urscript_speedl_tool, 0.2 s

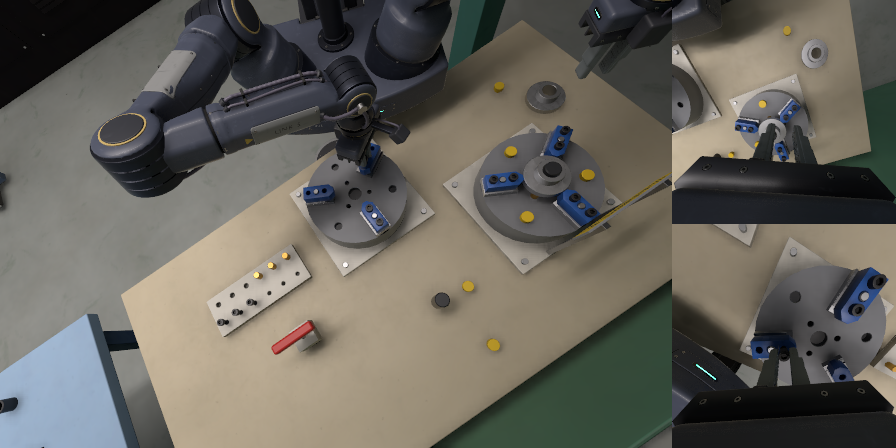R -57 622 346, -1 100 1, -41 1 -91, 15. L 327 471 383, -1 100 0, 99 1 13, 24. Base. Camera 763, -18 94 29, 98 19 0

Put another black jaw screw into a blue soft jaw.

speedl(in_tool([-0.002, 0.001, 0.025, 0.00, 0.00, 0.00]), a=5) # right
rq_move(255) # right
speedl(in_tool([0.000, 0.000, 0.000, 0.00, 0.00, 0.00]), a=5) # left
rq_move(198) # left
set_base([0.000, 0.000, 0.00])
